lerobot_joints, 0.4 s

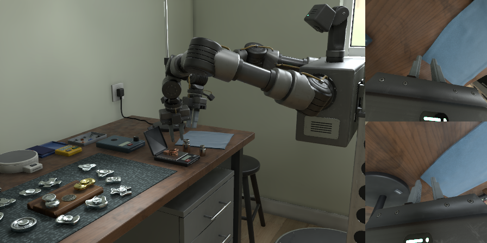R joints 105 -16 -108 47 -66 33 -90, 592 129 33, -2 29 -96, -95 29 11, 25. L joints 120 40 -126 97 -62 26 -80, 552 309 32, 2 -17 -98, -73 -68 11, 25. Torso joints 492. Camera -218 1529 482, 50 -82 -26, -86 -52 -2
{"right_j1.pos": 105.0, "right_j2.pos": -16.4, "right_j3.pos": -108.4, "right_j4.pos": 47.2, "right_j5.pos": -65.6, "right_j6.pos": 33.4, "right_j7.pos": -90.5, "right_grip.pos": 23, "left_j1.pos": 120.1, "left_j2.pos": 39.9, "left_j3.pos": -125.7, "left_j4.pos": 97.2, "left_j5.pos": -62.4, "left_j6.pos": 25.5, "left_j7.pos": -79.6, "left_grip.pos": 23, "t1.pos": 492.0}

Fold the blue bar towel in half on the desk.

{"right_j1.pos": 103.3, "right_j2.pos": -15.8, "right_j3.pos": -108.1, "right_j4.pos": 48.5, "right_j5.pos": -64.8, "right_j6.pos": 31.2, "right_j7.pos": -89.6, "right_grip.pos": 23, "left_j1.pos": 118.2, "left_j2.pos": 40.3, "left_j3.pos": -125.8, "left_j4.pos": 97.6, "left_j5.pos": -61.2, "left_j6.pos": 23.7, "left_j7.pos": -79.4, "left_grip.pos": 23, "t1.pos": 492.0}
